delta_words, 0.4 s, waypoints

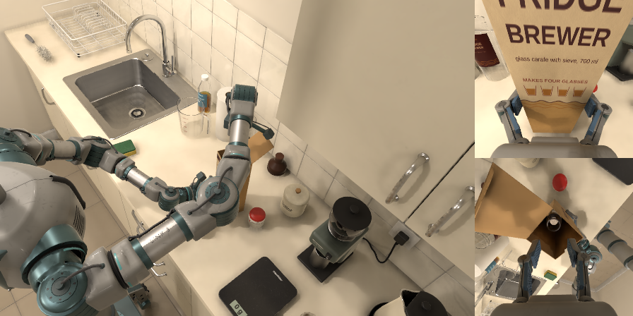R 68 842 756, -1 100 2, -38 1 -93, 49. L 49 1057 750, 90 21 38, 39 0 -92, 89. Base. Camera 1173, 6 76 65, 100 -8 0

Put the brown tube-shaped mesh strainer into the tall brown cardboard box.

R up 33 near 32 tipaway 7 tipright 6 open 47 L left 7 near 3 tipaway 0 open 7 B500500500
